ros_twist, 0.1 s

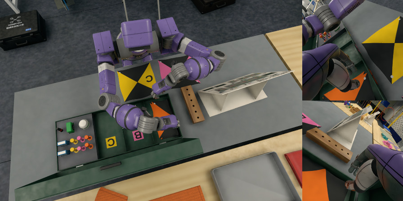R 589 54 142, 0 11 -99, -1 99 11, 20, tips 15 29 124, 21 64 125, 4 64 125, -13 64 121. L 397 54 145, 0 7 -100, -2 100 7, 19, tips 15 -30 124, 21 -64 125, 4 -64 125, -12 -64 122. Base. Camera 784 -80 1022, -37 8 -93, 25 97 -2

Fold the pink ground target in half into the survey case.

right_twist: {linear: {x: 0.000, y: 0.000, z: 0.000}, angular: {x: 0.00, y: 0.00, z: 0.00}}
right_gripper: {position: 0.020}
right_thumb: {thumb_x: 0.000, thumb_y: 0.000, thumb_z: 0.000}
right_index: {index_x: 0.000, index_y: 0.000, index_z: 0.000}
right_middle: {middle_x: 0.000, middle_y: 0.000, middle_z: 0.000}
right_ring: {ring_x: 0.000, ring_y: 0.000, ring_z: 0.000}
left_twist: {linear: {x: 0.000, y: 0.000, z: 0.000}, angular: {x: 0.00, y: 0.00, z: 0.00}}
left_gripper: {position: 0.019}
left_thumb: {thumb_x: 0.000, thumb_y: 0.000, thumb_z: 0.000}
left_index: {index_x: 0.000, index_y: 0.000, index_z: 0.000}
left_middle: {middle_x: 0.000, middle_y: 0.000, middle_z: 0.000}
left_ring: {ring_x: 0.000, ring_y: 0.000, ring_z: 0.000}
cmd_vel: {linear: {x: -0.023, y: 0.023}, angular: {z: 0.00}}
